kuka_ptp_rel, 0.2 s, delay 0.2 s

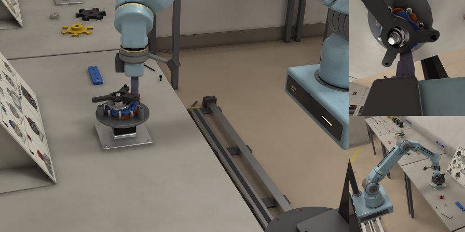R joints -6 47 -5 85 -10 56 -1, 648 28 114, 0 0 -100, -26 -97 0, 0. Torso joints 531. Base. Camera 921 1213 743, -26 -83 -49, -96 29 2

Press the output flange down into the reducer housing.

PTP_REL {A1 0.06, A2 0.09, A3 0.02, A4 0.09, A5 0.07, A6 -0.21, A7 0.01}
GRIP(0.4)
